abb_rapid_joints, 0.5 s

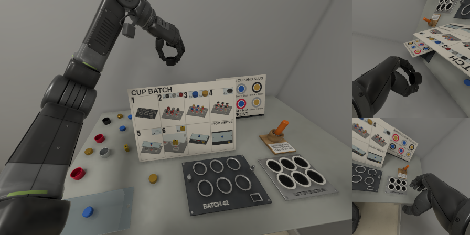R joints 142 77 -70 129 -72 109 -125, 300 -303 303, 0 0 -100, 100 0 0, 60, tips 15 10 124, 21 85 126, 4 85 125, -12 85 122, -27 83 111. L joints 110 32 -52 66 85 -88 -50, 638 202 338, 48 14 -86, -26 97 1, 34, tips 15 -21 124, 24 -70 126, 6 -70 125, -10 -42 56, -22 -42 51. Torso joints 190. Base. Camera 156 26 462, 72 25 -65, 29 -96 -5
T_ROB_R: MoveAbsJ [142.1,77.5,-70.2,129.1,-71.7,109.0,-125.0], vmax, fine, tool0;
T_ROB_R: g_MoveTo 60.4;
T_ROB_R: Set_thumb [15.1,9.5,124.3];
T_ROB_R: Set_index [20.9,84.9,125.5];
T_ROB_R: Set_middle [4.1,84.9,125.4];
T_ROB_R: Set_ring [-12.4,84.9,121.7];
T_ROB_R: Set_little [-26.6,83.2,110.8];
T_ROB_L: MoveAbsJ [109.6,32.1,-51.5,66.2,85.1,-88.2,-50.1], vmax, fine, tool0;
T_ROB_L: g_MoveTo 33.9;
T_ROB_L: Set_thumb [15.1,-20.7,124.3];
T_ROB_L: Set_index [23.8,-69.6,125.7];
T_ROB_L: Set_middle [5.9,-69.5,125.2];
T_ROB_L: Set_ring [-10.4,-42.1,56.3];
T_ROB_L: Set_little [-21.8,-41.6,51.3];
Set_torso [189.7];
Set_base [0.0,0.0,0.0];

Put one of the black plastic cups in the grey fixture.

T_ROB_R: MoveAbsJ [142.0,77.5,-70.3,129.2,-71.8,108.8,-125.1], vmax, fine, tool0;
T_ROB_R: g_MoveTo 60.3;
T_ROB_R: Set_thumb [15.2,9.2,124.3];
T_ROB_R: Set_index [21.0,84.5,125.5];
T_ROB_R: Set_middle [4.1,85.1,125.4];
T_ROB_R: Set_ring [-12.4,85.3,121.7];
T_ROB_R: Set_little [-27.6,86.6,108.7];
T_ROB_L: MoveAbsJ [110.9,28.1,-54.9,87.3,79.4,-89.3,-20.2], vmax, fine, tool0;
T_ROB_L: g_MoveTo 19.2;
T_ROB_L: Set_thumb [16.1,-32.0,122.2];
T_ROB_L: Set_index [22.9,-63.4,124.4];
T_ROB_L: Set_middle [5.9,-64.0,123.7];
T_ROB_L: Set_ring [-10.6,-42.4,56.0];
T_ROB_L: Set_little [-21.1,-40.8,52.2];
Set_base [0.1,0.1,0.0];
